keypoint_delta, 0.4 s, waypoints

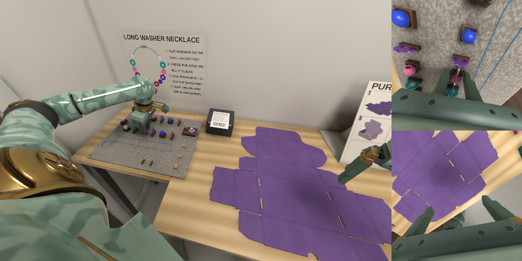R 366 277 120, 0 100 0, 79 0 -62, 110. L -228 426 481, -19 98 5, -22 0 -97, 31. Base. Head 38 42. Camera 453, 0 67 74, 100 0 0

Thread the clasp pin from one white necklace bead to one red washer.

L508501499504501497504501497 B500500500
